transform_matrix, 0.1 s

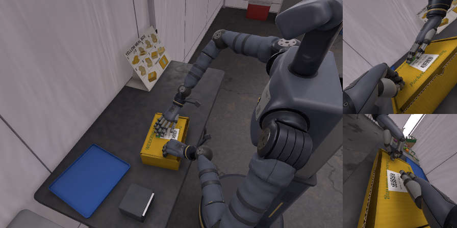R 501 -82 821, 5 16 -99, 33 93 17, 29, tips 56 104 74, 26 143 97, 4 153 102, -18 145 97, -40 123 85. L 449 79 854, 41 -8 -91, -89 18 -42, 0, tips 14 -48 122, 21 -54 126, 4 -52 125, -12 -51 122, -27 -53 109. Base. Camera 218 621 1759, 25 -63 -73, -94 -34 -3
right matrix: -0.944 0.326 0.052 0.501 0.330 0.930 0.158 -0.082 0.003 0.167 -0.986 0.821; gripper: 0.029; thumb: 0.056 0.104 0.074; index: 0.026 0.143 0.097; middle: 0.004 0.153 0.102; ring: -0.018 0.145 0.097; little: -0.040 0.123 0.085
left matrix: -0.195 -0.891 0.410 0.449 -0.981 0.178 -0.080 0.079 -0.002 -0.417 -0.909 0.854; gripper: 0.000; thumb: 0.014 -0.048 0.122; index: 0.021 -0.054 0.126; middle: 0.004 -0.052 0.125; ring: -0.012 -0.051 0.122; little: -0.027 -0.053 0.109
base: 0.000 0.000 0.000

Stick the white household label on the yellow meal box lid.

right matrix: -0.944 0.326 0.052 0.501 0.330 0.930 0.158 -0.081 0.004 0.166 -0.986 0.817; thumb: 0.056 0.103 0.074; index: 0.027 0.143 0.097
left matrix: -0.195 -0.897 0.397 0.446 -0.981 0.178 -0.078 0.080 0.000 -0.404 -0.915 0.847; thumb: 0.017 -0.061 0.116; index: 0.020 -0.040 0.121; middle: 0.004 -0.046 0.123
